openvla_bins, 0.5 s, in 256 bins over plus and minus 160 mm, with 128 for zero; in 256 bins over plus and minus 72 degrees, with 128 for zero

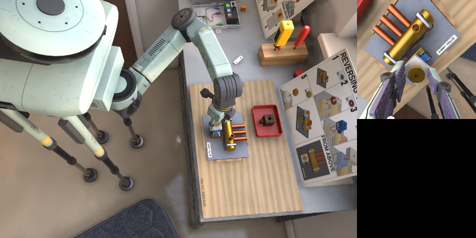R 141 8 1031, 0 40 91, -68 67 -30, 40. Base. Camera 1053, 0 -40 -92

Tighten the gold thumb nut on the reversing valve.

128 127 128 128 114 96 88 128 128 128
